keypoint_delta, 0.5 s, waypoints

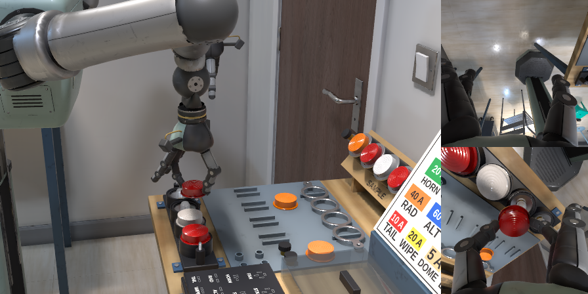R -55 549 1170, 1 100 0, -84 1 54, 47, tips 0 -34 145, 23 88 140, 0 31 146, -23 92 138. L -28 451 1605, 0 100 0, 11 0 -99, 126, tips 0 76 145, 23 -100 131, 0 -74 147, -23 -100 131. Base. Camera 646, 0 37 93, 100 -1 0

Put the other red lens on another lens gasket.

R481522500487500506511499490t500504499i500505496m500493498r500502499 L500500501501501499501501499t500500500i500497497r500497497 B499501500
